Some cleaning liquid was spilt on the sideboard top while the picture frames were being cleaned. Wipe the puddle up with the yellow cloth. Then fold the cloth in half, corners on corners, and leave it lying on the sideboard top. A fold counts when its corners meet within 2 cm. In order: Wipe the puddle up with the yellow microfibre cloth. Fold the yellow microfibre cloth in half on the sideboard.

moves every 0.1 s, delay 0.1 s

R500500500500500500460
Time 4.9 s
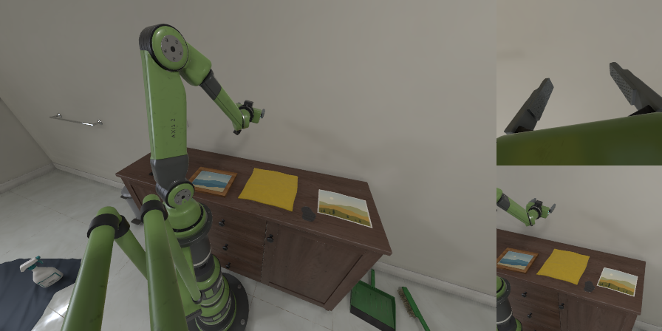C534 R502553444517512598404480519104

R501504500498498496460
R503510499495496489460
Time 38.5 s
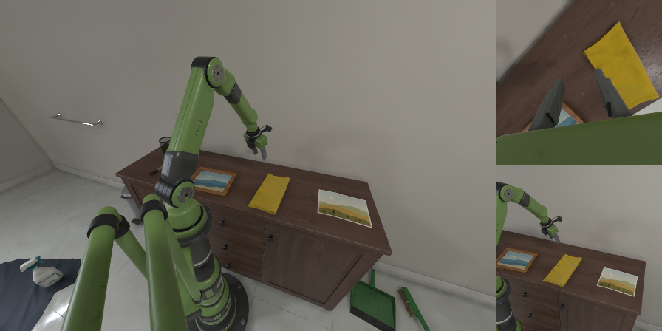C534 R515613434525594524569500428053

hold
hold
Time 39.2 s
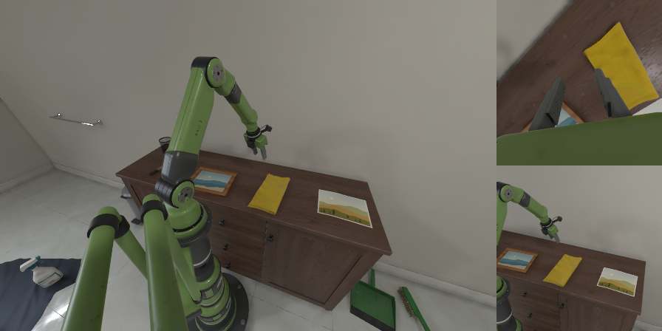C534 R515613434525594524569500428053

done
